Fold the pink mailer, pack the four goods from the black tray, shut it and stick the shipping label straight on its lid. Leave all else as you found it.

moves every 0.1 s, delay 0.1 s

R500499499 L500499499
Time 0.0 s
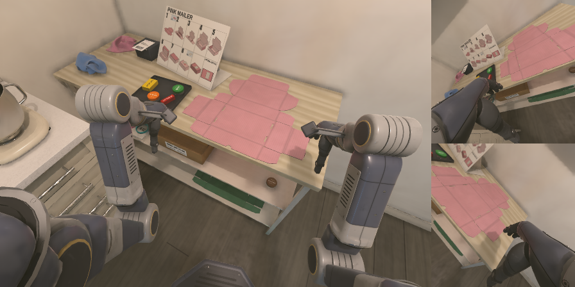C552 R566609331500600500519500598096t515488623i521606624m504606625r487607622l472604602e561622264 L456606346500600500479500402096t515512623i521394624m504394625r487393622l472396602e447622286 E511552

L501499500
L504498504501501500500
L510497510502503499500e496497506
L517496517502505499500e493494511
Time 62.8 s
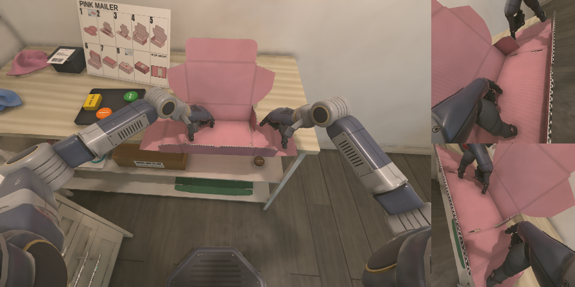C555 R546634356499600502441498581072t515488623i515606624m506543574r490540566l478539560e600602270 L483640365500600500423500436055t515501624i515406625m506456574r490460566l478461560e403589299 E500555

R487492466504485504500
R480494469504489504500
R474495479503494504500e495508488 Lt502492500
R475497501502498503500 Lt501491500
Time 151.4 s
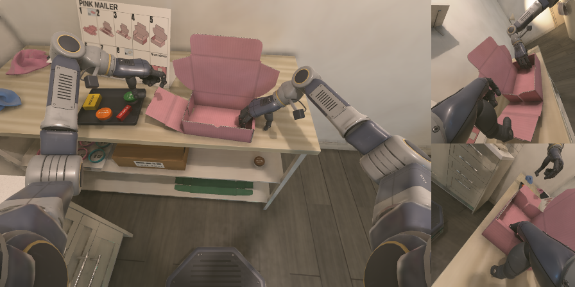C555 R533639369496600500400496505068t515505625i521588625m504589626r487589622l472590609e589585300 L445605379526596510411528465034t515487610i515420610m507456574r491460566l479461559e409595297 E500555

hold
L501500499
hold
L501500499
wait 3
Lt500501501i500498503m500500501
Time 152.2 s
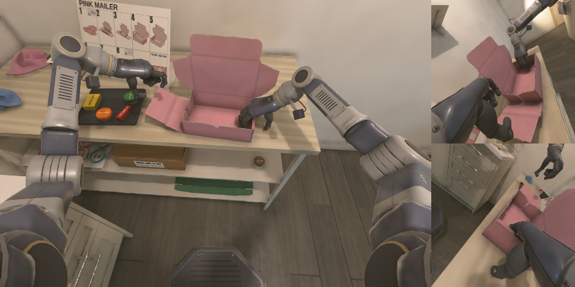C555 R533639369496600500400496505068t515505625i521588626m504589626r487589622l472590609e589585300 L446605379526596511410528465034t515487610i515420610m507456574r491460566l479461559e409595297 E500555

Lt502506508i501492510m499499515r499501506l500501503
Lt502514513i502483514m498485536r499498529l501503517
Lt497521512i503481511m497453547r496467553l498486542
Lt499519506i505487505m498441535r496436548l493453545
Lm500459516r496437526l492439528
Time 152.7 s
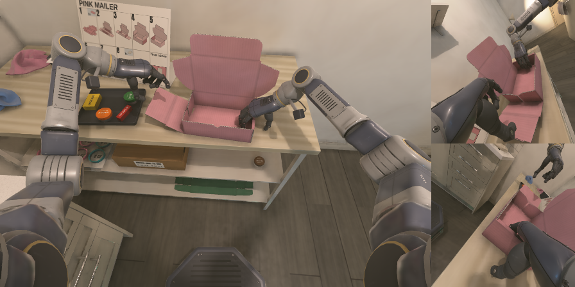C555 R533639369496600500400496505068t515505625i521588625m504589626r487589622l472590609e589585300 L446605379526596511410528465063t517500622i517402624m504443610r489458596l480464578e409595297 E500555

Lt501505499i503497499m500479501r501461504l492447502
Lm500491499r502486498l499476494
Ll501490495
Lm500496500l501495497
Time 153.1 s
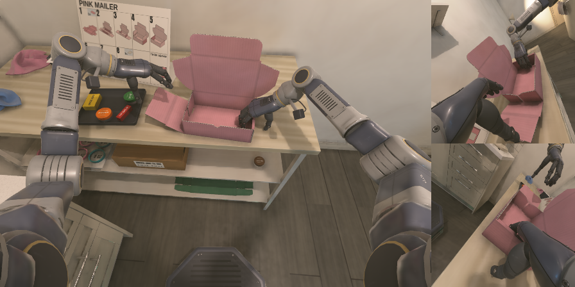C555 R533639369496600500400496505068t515505625i521588625m504589626r487589622l472590609e589585300 L446605379526596511410528465096t515512623i521397625m504398625r487395622l471400605e409595297 E500555

hold
hold
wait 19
R500485499t500495500i500505500m500505500r500505500l500505498e502491504 Lt500486501i500506500m500509500r500508500l500507504
R500471499e505484505 Lt500483501i500510500m500512500r500512500l500510505
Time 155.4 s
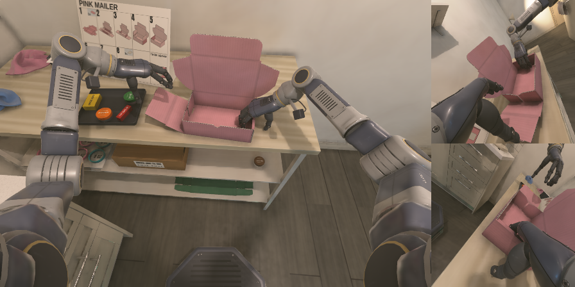C555 R533639369496600500400496505068t515505625i521588626m504589626r487589622l472590609e589585300 L446605379526596511411528465096t515512623i521398625m504394625r488393622l472397603e409595297 E500555

R501466499 Lt500484501m500512500r500512500l500510505
R500467499 Lt500487500i500509499m500512500r500511500l500511503
R497467500500502500500 L497500500501501499500t499486500i500511500m500512500r500512500l500511502
R492470501500504500500 L492500502501502498500t499486500i500512500m500512500r500512500l500512501
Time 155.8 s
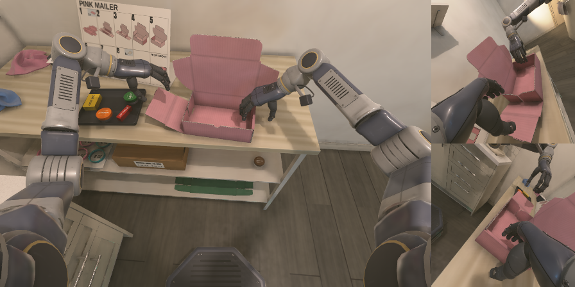C555 R533624369496600500400496506077t515501625i521593626m504593626r487593622l473593608e592579301 L446605379526596511410528465067t515492624i521411625m504410625r488409622l472411609e409595297 E500555

R481479505500510501500e498490506 L485501505501502497500t500488500i500512500m500512500r500512500l500512500
R470489508500515501500 L479503508501503496500t500491500i500512500m500512500r500512500l500510500
R466495508500518501500 L476503510501504496500t500499500i500507500m500511500r500511500l500504500
R467500507500518501500 L476504509502505496500t500499500i500505500m500505500r500505500l500503500
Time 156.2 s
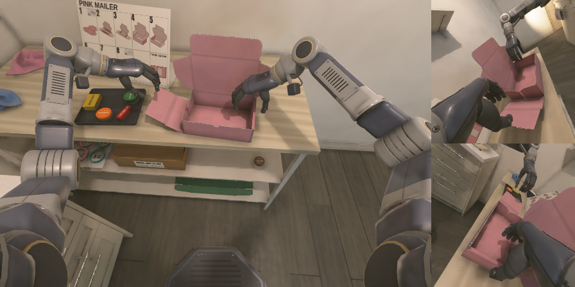C555 R523616372496600501403496523077t515501625i521593626m504593626r487593622l473593608e591575303 L438606382531594511411533470038t515478624i521426625m504425625r488424622l472426609e408592299 E500555

R476515505500515500500 L477508506502504496500m500501500r500504500
R485530502500511498500e491509503 L480513504502503496500t501488498i500507499m500501499
R493540500500507498500e492512501 L482517501501502496500t500498500i500502500m500501500
R498542499500505498500 L484520499501502497500t501490498i500506499m500505499
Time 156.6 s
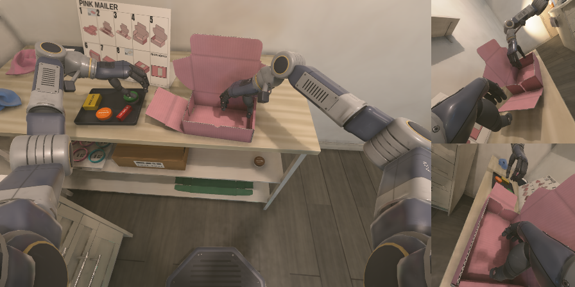C555 R514625375498600501409498542077t515501625i521593626m504593626r487594622l473593608e588577305 L429611385538592511412540476028t515474624i521431625m504429625r488429622l472427609e407584303 E500555

R501536498499503498500 L484520497501502497500t500504501i500498501m500501501
R501527498 L486517495501501498500i500498500
R501520498 L492509495501500499500
R501515498 L498503496
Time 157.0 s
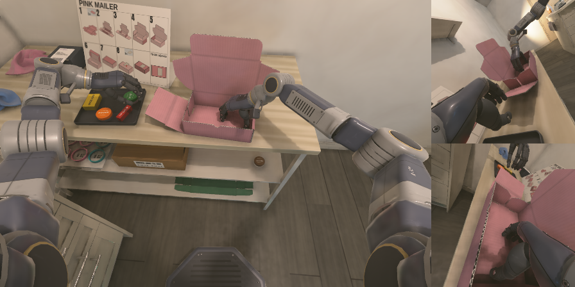C555 R514640374500600500411500545077t515501625i521593626m504593625r487594622l473593608e585583303 L423619384543590512413544478029t515475624i521431625m504430626r488430622l472427609e408576307 E500555

R502511498500500499500
hold
Rt501500500
R503511498t501501500m500502501
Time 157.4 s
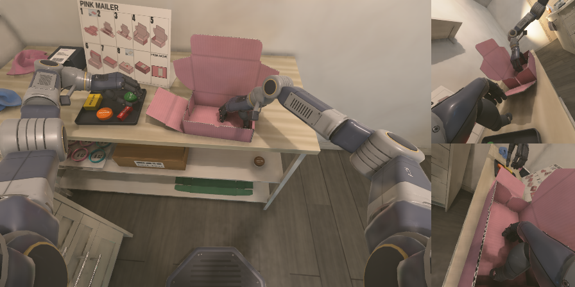C555 R514640376499600501411499546078t514500624i521593626m504592625r487594622l473593608e585585304 L422620385543590512413544478031t515476624i521430625m504430626r488430622l472427609e408576308 E500555

Rt501501500
hold
Rm500503501
hold
Ri500501500
Rt501502501m500503502
hold
Rm499504502
Rt501502500
hold
Ri500499500
hold
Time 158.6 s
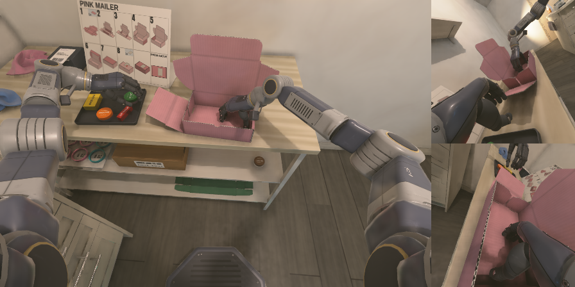C555 R514640376499600501411499546078t515500624i521594626m504593625r487594622l473594608e585585304 L422619385543590512413544478031t515476624i521430625m504430626r488430622l472427609e408575308 E500555

Rm499505501
hold
Rt502502500
R501500500500500500500 L500499496
L498497488
Rt500500501m499504501 L497496481
R500501498t499499500m499501500 L497494477
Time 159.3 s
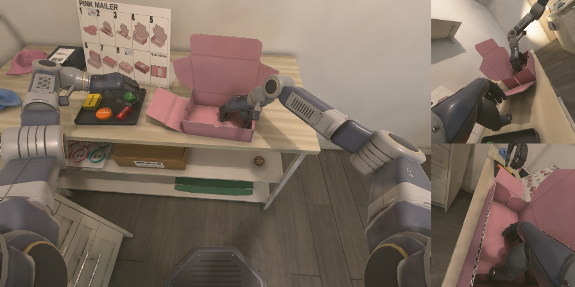C555 R514640375499600501411498546078t517501624i521593626m504596626r487594622l473594608e585585303 L422619382542590512413544478031t515476624i521430625m504430626r488430622l472427609e406581304 E500555

L498494481
Rt499500500m500503500 L500497490
Rt500505500i500497500m501500499 L501499497
Rt500509501i500495501m501498500
